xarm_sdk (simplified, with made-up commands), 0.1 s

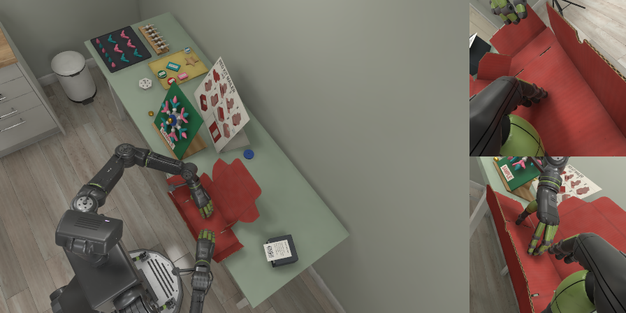R 374 -102 935, 24 28 -93, 59 72 37, 96, tips 16 -12 123, 21 106 124, 4 106 126, -13 107 122, -28 105 102. L 469 75 866, 1 -2 -100, 2 100 -2, 96, tips 15 8 123, 21 -105 125, 4 -106 125, -12 -107 122, -28 -103 103. Base. Camera 171 -390 2444, 34 33 -88, 82 -57 10
right.set_servo_cartesian([374.0, -102.2, 935.3, 158.3, 0.2, 140.4])
right.set_gripper_position(850)
right.move_thumb(15.5, -12.3, 123.0)
right.move_index(21.2, 105.6, 124.3)
right.move_middle(3.9, 106.4, 125.7)
right.move_ring(-12.6, 107.0, 121.9)
right.move_little(-28.2, 104.7, 102.0)
left.set_servo_cartesian([468.9, 75.4, 865.6, -178.8, 0.4, 178.6])
left.set_gripper_position(850)
left.move_thumb(15.4, 8.4, 122.8)
left.move_index(21.1, -104.7, 124.6)
left.move_middle(3.7, -106.1, 125.2)
left.move_ring(-12.3, -106.9, 121.8)
left.move_little(-28.0, -103.0, 103.0)
base.move(0.0, 0.0, 0.0)

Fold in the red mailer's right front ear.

right.set_servo_cartesian([375.7, -100.8, 934.7, 158.4, 0.1, 140.4])
right.move_thumb(15.5, -11.6, 123.5)
right.move_index(21.1, 104.9, 124.5)
right.move_middle(3.9, 106.6, 125.7)
right.move_ring(-12.5, 106.3, 121.9)
right.move_little(-28.1, 104.9, 102.2)
left.set_servo_cartesian([468.3, 78.2, 855.4, -181.0, -0.2, 178.8])
left.set_gripper_position(841)
left.move_thumb(14.9, 7.8, 123.2)
left.move_index(21.3, -106.3, 124.3)
left.move_middle(2.9, -99.4, 127.4)
left.move_ring(-12.2, -106.3, 121.8)
left.move_little(-28.4, -104.1, 102.1)
